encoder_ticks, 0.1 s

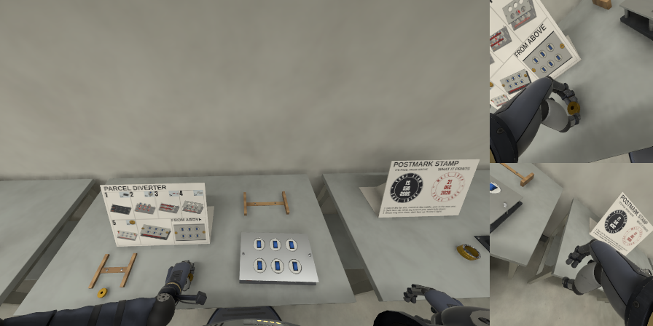R joints 36 111 -123 121 -69 -35 155, 140 -498 163, 0 0 -100, 98 -20 0, 27, tips 15 26 124, 23 67 125, 7 68 125, -10 40 66, -21 39 59. L joints 11 54 -86 114 -26 -64 103, 267 212 18, 0 0 -100, -100 -6 0, 23, tips 15 -28 123, 24 -65 125, 6 -66 125, -10 -40 62, -21 -39 56. Torso joints 935. Base. Camera 131 -3 798, 70 -3 -71, -4 -100 0
2453,3313,653,3421,1259,1653,3817,27,15,26,124,23,67,125,7,68,125,-10,40,66,-21,39,59,2170,2657,1067,3341,1751,1321,3225,23,15,-28,123,24,-65,125,6,-66,125,-10,-40,62,-21,-39,56,935,0,0,2048

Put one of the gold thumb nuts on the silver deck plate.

2453,3314,653,3421,1259,1654,3817,26,15,27,124,23,67,125,7,67,125,-10,41,66,-21,39,59,2186,2678,1057,3388,1766,1296,3215,8,16,-43,120,23,-57,123,6,-58,122,-10,-40,59,-20,-39,54,935,0,0,2048
